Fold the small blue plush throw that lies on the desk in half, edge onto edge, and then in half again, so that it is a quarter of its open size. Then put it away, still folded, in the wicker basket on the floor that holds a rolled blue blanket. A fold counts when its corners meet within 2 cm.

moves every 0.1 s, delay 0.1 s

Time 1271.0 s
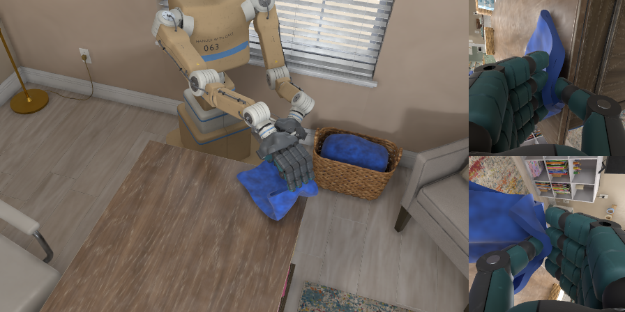C547 R558792490554546429528411463000t500485681i543508684m514508684r486508684l457508684e472775603 L541831550454544423505588547002t500520681i543492684m514492684r486492684l457493684e552827679

R511497515499496499500 L488499505496503500500
R511497515500496499500 L488499504496503499500
R512496516500495500500 L488499504495503499500
R511496515499495500500 L489498504496503500500
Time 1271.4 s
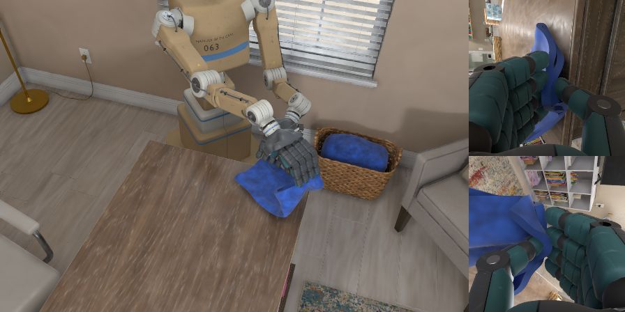C547 R564791495558546433530411466000t500485681i543508684m514508684r486508684l457508684e474777604 L536831552451539422508591540001t500520681i543492684m514492684r486492684l457493684e549829681

R506497510 L493498504498502500500
L498498502499501500500
hold
hold
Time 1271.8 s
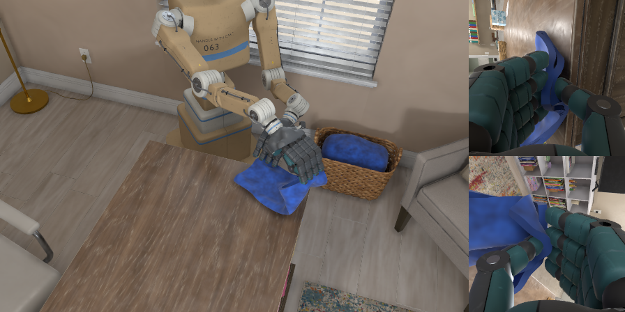C547 R566791497560545434530411467000t500485681i543508684m514508684r486508684l457508684e474777605 L535831552449537422509592539001t500520681i543492684m514492684r486492684l457492684e548830681

hold
L499498502
R498497504
R498497503
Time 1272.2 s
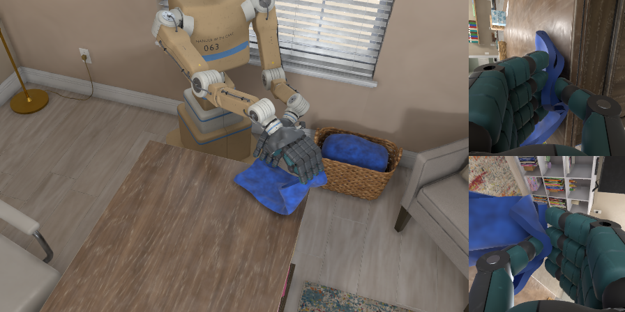C547 R566791497560545434530411467000t500485681i543508684m514508684r486508684l457508684e474777604 L534831552449537422509592539001t500520681i543492684m514492684r486492684l457492684e548830681

R498497503
hold
hold
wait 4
L499499504498501501500
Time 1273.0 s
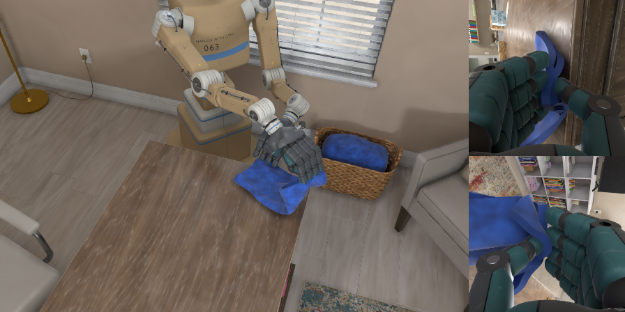C547 R566791497560545434530411467000t500485681i543508684m514508684r486508684l457508684e474777604 L534831552449537422509592539001t500520681i543492684m514492684r486492684l457493684e548830681

L499500508496502501500
L500500509495503501500
L500500509495503501500
L500501509495503502500
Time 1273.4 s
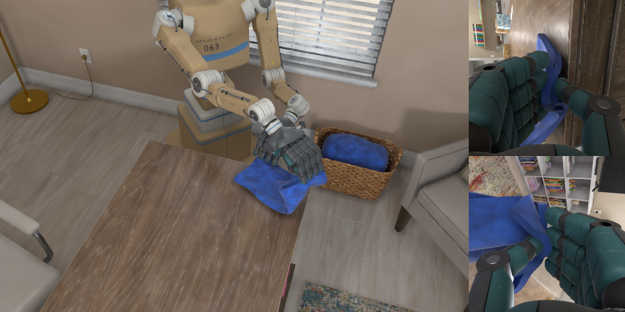C547 R566791497560545434530411467000t500485681i543508684m514508684r486508684l457508684e474777604 L534832555446532422508594533001t500520681i543492684m514492684r486492684l457492684e549832685

L500500508495503502500
hold
hold
hold
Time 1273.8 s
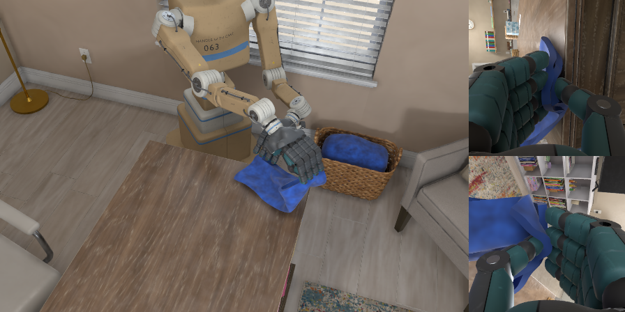C547 R566791497560545434530411467000t500485681i543508684m514508684r486508684l457508684e474777604 L535832557443527422507596528001t500520681i543492684m514492684r486492684l457492684e550834687

L499498502
hold
hold
hold
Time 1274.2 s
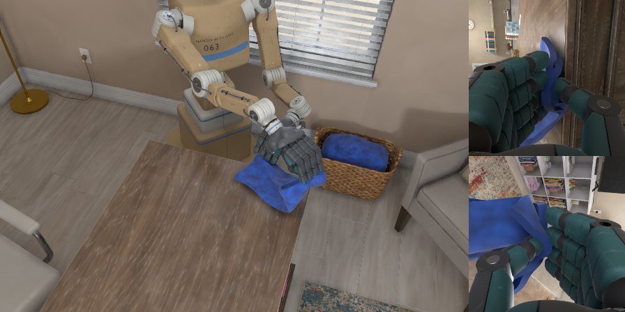C547 R566791497560545434530411467000t500485681i543508684m514508684r486508684l457508684e474777604 L535832557443527422507596528001t500520681i543492684m514492684r486492684l457492684e550834687

hold
L499499500499501500500t500485494i500506497m500506497r500506497l500505497
L499499500498502499500t500500498i500491500m500491500r500491500l500490500
L499498501498502499500t500522500i500468501m500468501r500468501l500473501
L499497501498502500500t500533500i500461500m500461500r500461500l500458500
L499497501498502500500t500534500i500470499m500470499r500470499
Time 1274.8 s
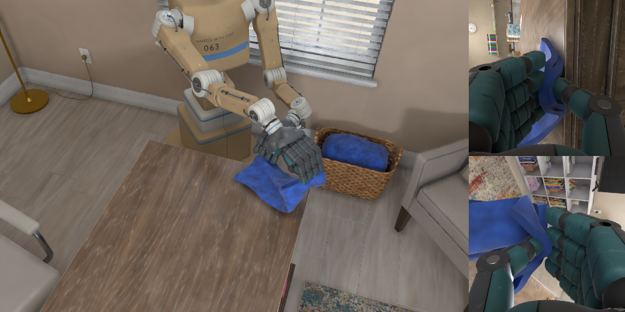C547 R566791497560545434530411467000t500485681i543508684m514508684r486508684l457508684e474777604 L534832557442526423509596526024t500526680i543476685m514476685r486476685l457476685e551833686

L499497501498502500500i500483498m500482498r500482498l500479498
L499498500498503500500i500490499m500490499r500490499
L499498500498503500500
L500499500498503500500l500497500
